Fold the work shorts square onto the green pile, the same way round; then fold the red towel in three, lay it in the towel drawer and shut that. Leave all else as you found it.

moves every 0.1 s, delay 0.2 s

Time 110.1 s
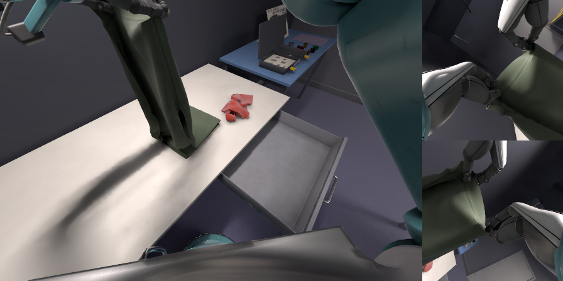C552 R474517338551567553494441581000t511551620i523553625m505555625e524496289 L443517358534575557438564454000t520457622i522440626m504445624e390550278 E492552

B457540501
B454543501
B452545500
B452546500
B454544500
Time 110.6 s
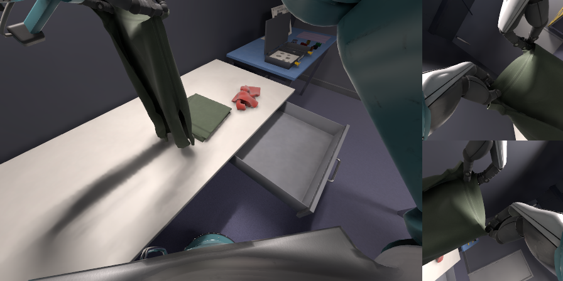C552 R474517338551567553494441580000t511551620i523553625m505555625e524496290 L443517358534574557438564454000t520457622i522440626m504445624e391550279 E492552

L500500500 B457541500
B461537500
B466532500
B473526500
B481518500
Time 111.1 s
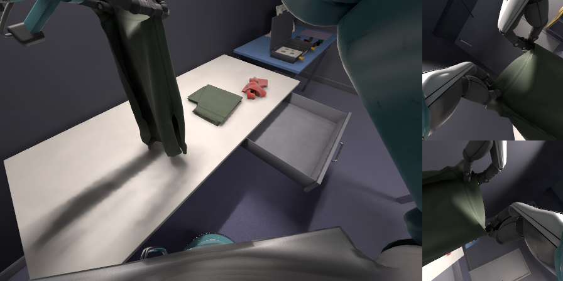C552 R474517338551567553494441580000t511551620i523553625m505555625e525496290 L443517358534574558438564454000t520457622i522440626m504445624e391550279 E492552

B489511500
hold
hold
B500500500
hold
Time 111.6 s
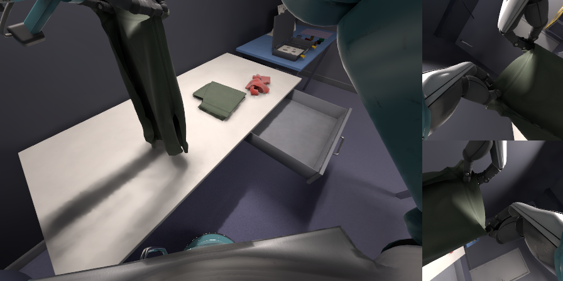C552 R474517338551567553494441580000t511551620i523553625m505555625e524496290 L443517358534574557438564454000t520457622i522440626m504445624e391550279 E492552

hold
hold
hold
L500500500
hold
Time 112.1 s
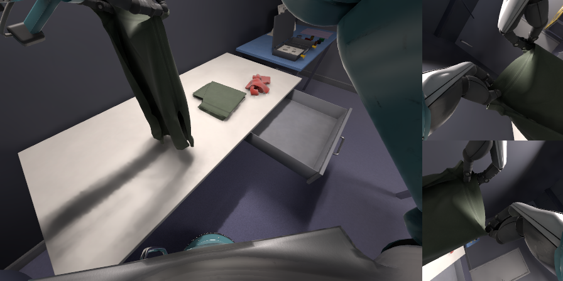C552 R474517338551567553494441580000t511551620i523553625m505555625e524496289 L443517358534574557438564454000t520457622i522440626m504445624e390550278 E492552

hold
hold
hold
hold
hold
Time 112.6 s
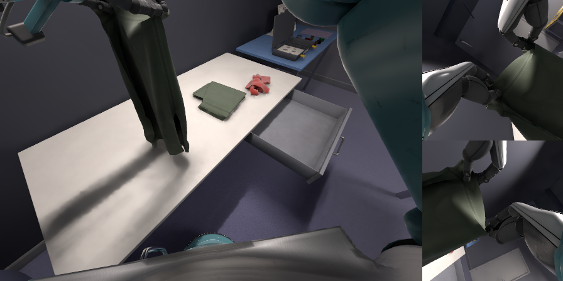C552 R474517338551567553494441580000t511551620i523553625m505555625e524496290 L443517358534574557438564454000t520457622i522440626m504445624e390550278 E492552

hold
hold
hold
hold
hold
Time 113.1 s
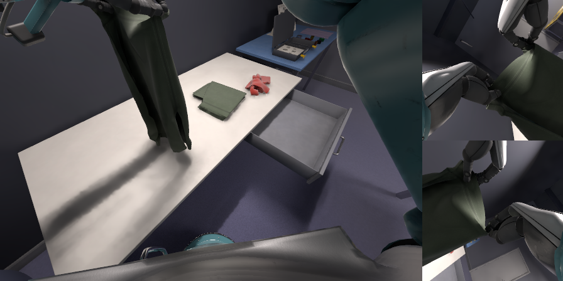C552 R474517338551567553494441580000t511551620i523553625m505555625e524496290 L443517358534574557438564454000t520457622i522440626m504445624e390550278 E492552

hold
hold
hold
hold
hold
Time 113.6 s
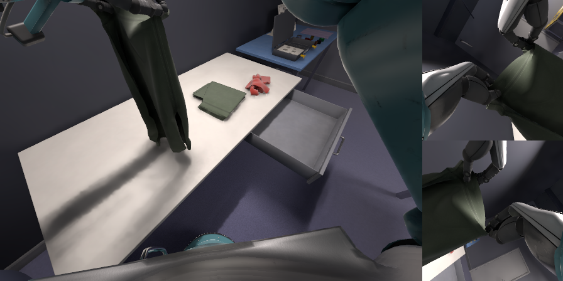C552 R474517338551567553494441580000t511551620i523553625m505555625e524496290 L443517358534574557438564454000t520457622i522440626m504445624e390550278 E492552

hold
hold
hold
hold
hold
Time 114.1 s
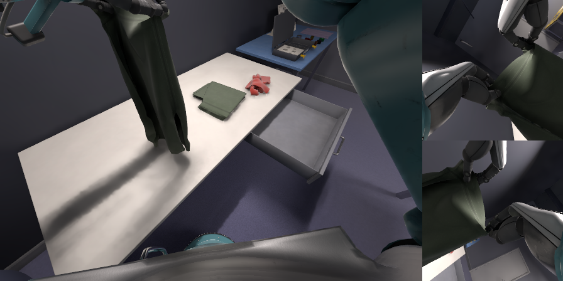C552 R474517338551567553494441580000t511551620i523553625m505555625e524496290 L443517358534574557438564454000t520457622i522440626m504445624e390550278 E492552

hold
hold
hold
hold
hold
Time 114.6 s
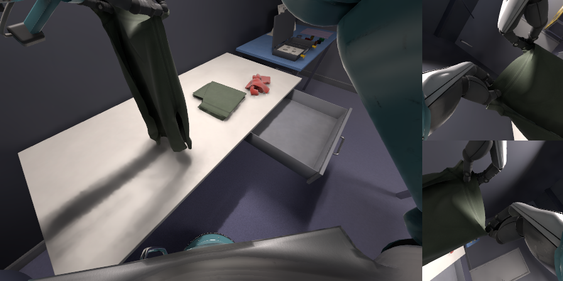C552 R474517338551567553494441580000t511551620i523553625m505555625e524496290 L443517358534574557438564454000t520457622i522440626m504445624e390550278 E492552

hold
hold
hold
R500505499500501500500 L500505500
R501511499 L501510500500501500500
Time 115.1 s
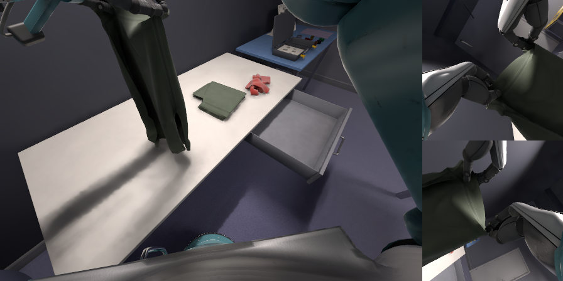C552 R474517338551567553494441580000t511551620i523553625m504555625e524496290 L443517358534574557438564454000t520457622i522440626m504445624e390550278 E492552

R502517499500502499500 L502516500501502500500
R504520500e499502501 L503520501501502500500
R504523501501502499500e498502500 L505523503500502499500
R504523501501503499500e497504501 L505523504500503499500
R504523502e497507503 L506522505501503499500
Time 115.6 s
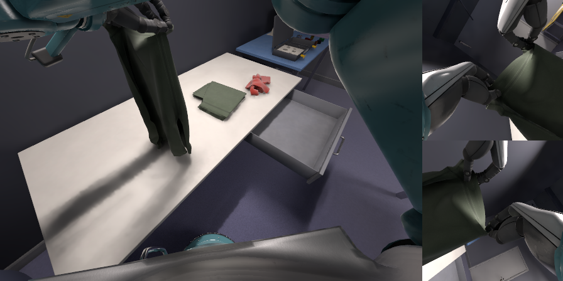C552 R476525338553566553496440580000t511551620i523553625m505555625e523497291 L444525358536574557438564456000t520457622i522440626m504445624e390556277 E492552

R505521505500502500500e498508505 L506521507
R507519508 L508519510501501500500
R510517511501501499500 L510517512
R512516514e510512514 L512516514501500499500
R513515516501500499500e513515517 L513515516
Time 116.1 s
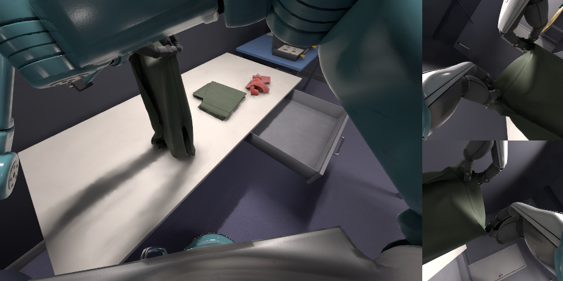C552 R479536341556565552497439579000t511551620i523553625m505555625e524501293 L448536363538573557437566459000t520456622i522440626m504445624e393563277 E492552

R515515518e515515517 L514515518
R515515519501500499500e514516516 L514515518501500500500
R514515518e513517515 L514515518
R513515517501500500500e514517514 L512515517501500499500
R512516516e513518513 L511516516
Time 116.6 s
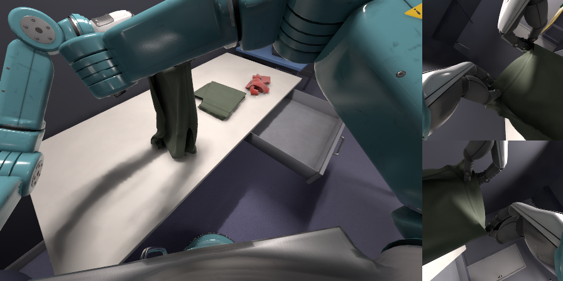C552 R486544351557564552497438579000t511551620i523553625m505555625e530509302 L455544372539572558437567460000t520456622i522440626m504445624e400566281 E492552

R512517516e513518512 L511516515
R511517516e512519511 L511517516
R511517515e512521511 L510517516e508502504
R511518515e512522510 L510517515e514502506
R510517515e511520508 L510516515
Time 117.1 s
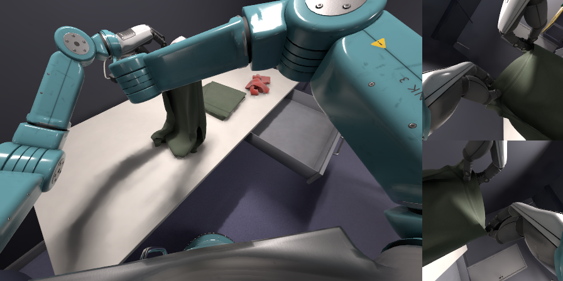C552 R492552359556563553497438578000t511551620i523553625m505555625e537519308 L461552380540571558438568460000t520456622i522440626m504445624e406567284 E492552

R511517515e511515506 L511517515
R511518515e507509504 L510518515
R510518516e505503502 L509517516
R510517515e503497500 L509517515
R510517514e502498500 L510517514
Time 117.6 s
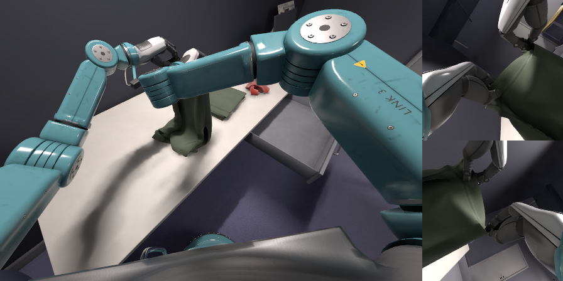C552 R498562367557563553497438578000t511551620i523553625m505555625e541526310 L467562388540571558438568460000t520456622i522440626m504445624e415568287 E492552

R510517514e501499500 L510516515
R510518514e499500500 L509517514
R509515513e501501500 L508515513
R507512510 L506512510
R505509507 L505508507
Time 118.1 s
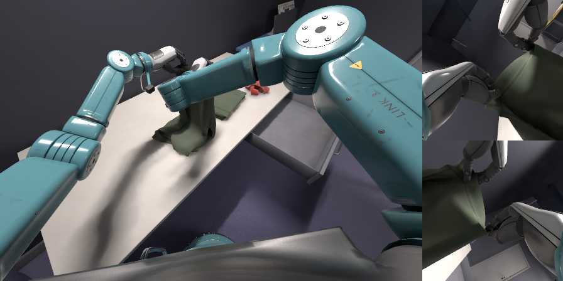C552 R503571374557563553497438578000t511551620i523553625m505555625e541526310 L472571395540571558438568460000t520456622i522440626m504445624e425567291 E492552

R503505504 L502505504
L501501502
hold
R500500499
hold
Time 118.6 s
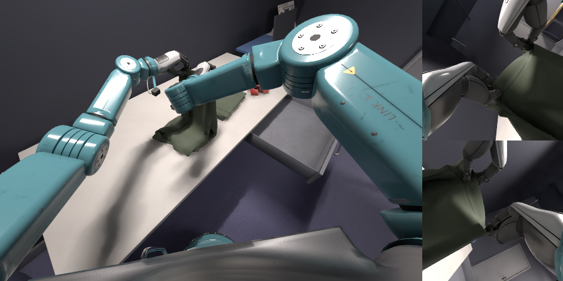C552 R504573377556563553497438578000t511551620i523553625m505555625e541528311 L473573397540571558438568460000t520456622i522440626m504445624e428565292 E492552

L499500500
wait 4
R501501501499500501500 L500501501499500501500
R501503502497500502500 L501503502497500502500
R503505503495500503500 L502505503495500504500
R503507503493500504500 L503507504493500505500
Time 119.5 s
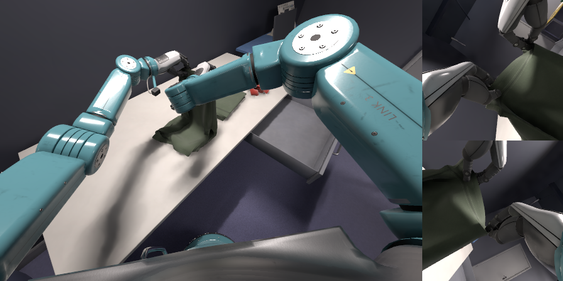C552 R504574377555565552497439579000t511551620i523553625m505555625e542528311 L473574398539572557437566459000t520456622i522440626m504445624e428564293 E492552

R503508504492500505500 L504507505492500505500
R504509505492500505500 L503508505492500505500
R504508505492500506500 L503507504494500505500
R503507504493500505500 L502505502495500504500
R502504502496500503500 L501502500
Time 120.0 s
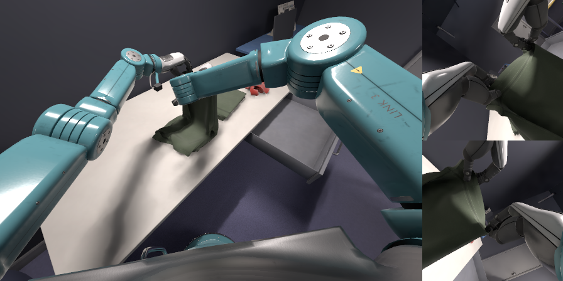C552 R505579379549576542502450587000t511551620i523553625m505555625e546529312 L475579400532582547432555452000t520457622i522441626m504445624e435552297 E492552

hold
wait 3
L500500500
hold
R499500499 L499499499 B501499500
R498500497 L498499498 B502498500
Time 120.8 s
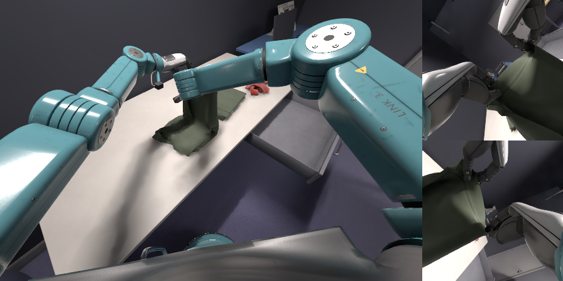C552 R506580379547579540503453588000t511551620i523553625m505555625e547529312 L475579400531584545431552450000t520457622i522441626m504445624e438549297 E492552

R498500496 L497501497 B503497500
R497500496 L497500496 B504497500
R497500495 L496500494 B504496500
R496500494 L495500493 B505495500
R495500493 L495500493 B506494500
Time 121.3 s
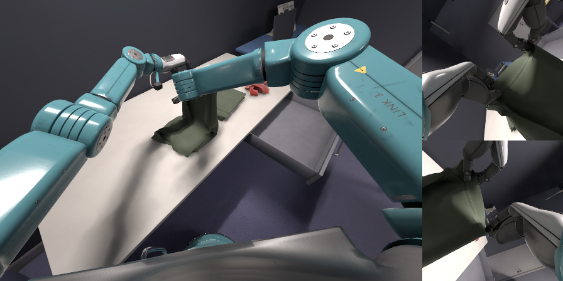C552 R505580378547579540503453588000t511551620i523553625m505555625e546529312 L474579398530584546431552450000t520457622i522441626m504445624e433556296 E492552

R495500492 L495499493 B507494500
R494500491 L493500492 B507493500
R493500490 L492500490 B508493500
R493500489 L493500489 B509492500
R492500489 L492500489 B510491500
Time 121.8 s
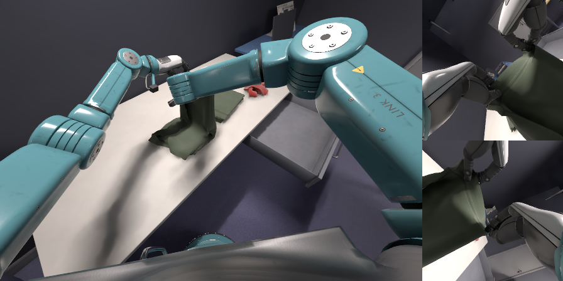C552 R502580374547579540503453588000t511551620i523553625m505555625e545528312 L471579394531584545431552450000t520457622i522441626m504445624e426562293 E492552

R492500489 L492500489 B510491501
R492500488 L492500488 B510491501
R491500487 L490499487 B511490500
R491500486 L490500486 B511489500
R491500487 L491500487 B512489500
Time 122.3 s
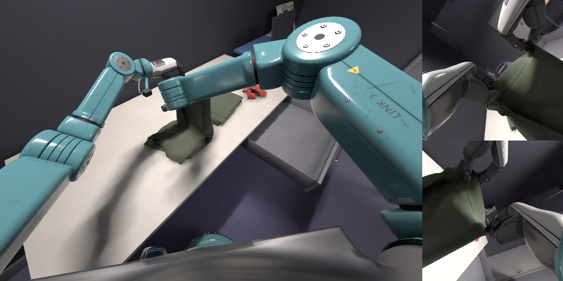C552 R498580368547579540503453588000t511551620i523553625m505555625e542528312 L467579388531584546431552450000t520457622i522441626m504445624e418568289 E492552

R490500486 L490500486 B512489500
R490500486 L489499486e482505490 B512489500
R490500485 L490500485 B512489500
R490500485 L490499485 B512489500
R490500485 L489500486 B512488500
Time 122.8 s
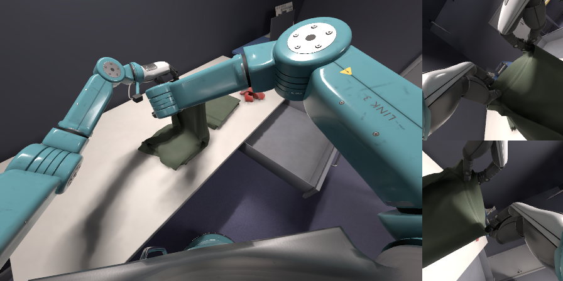C552 R493580360547579540503453588000t511551620i523553625m505555625e537528311 L462579381531584546431552450000t520457622i522441626m504445624e409572284 E492552

R490500485 L489500486 B513488500
R490500485 L490500486 B513489500
R490500486 L490500486 B512489500
R490500486 L489500485 B512489501
R491500486 L490499485 B512489501
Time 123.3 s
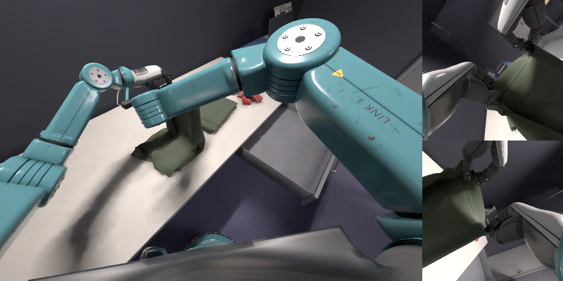C552 R487580353547579540503453588000t511551620i523553625m505555625e532528309 L456579373531584546431552450000t520457622i522441626m504446624e402575277 E492552

R491500486 L491500487 B512489500
R490500487 L491500488 B511489500
R491500487 L491499487 B511490500
R492500487 L491499487 B510491500
R492500488 L491500489 B510491500
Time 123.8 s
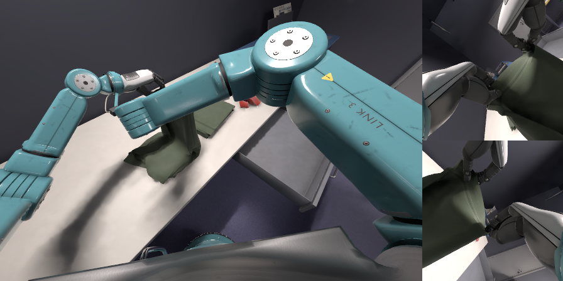C552 R482580346547579540503453588000t511551620i523553625m505555625e527529307 L451579366531584546431552450000t520457622i522441626m504446624e396577271 E492552

R492500489 L492500489 B509491500
R493500490 L493499490 B509492500
R494500491 L493500491 B508493500
R494500491 L493500491 B507493500
R495500492 L494500492 B506494500
